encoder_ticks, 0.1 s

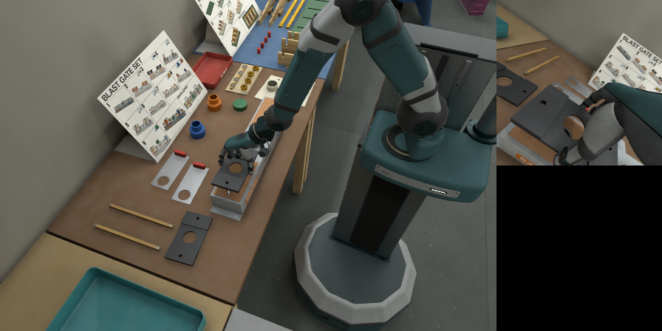R joints 71 29 132 -21 17, 240 -442 944, 19 0 -98, 9 -100 2, 58, tips 15 -1 125, 15 98 125, 6 45 63. Torso joints 705. Base. Camera 819 -55 1801, -54 -32 -78, -46 89 -4
2853,2382,3547,1813,2247,58,15,-1,125,15,98,125,6,45,63,705,0,0,2048

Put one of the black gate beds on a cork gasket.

2852,2402,3544,1796,2248,42,15,18,125,16,78,127,6,45,63,705,0,0,2048
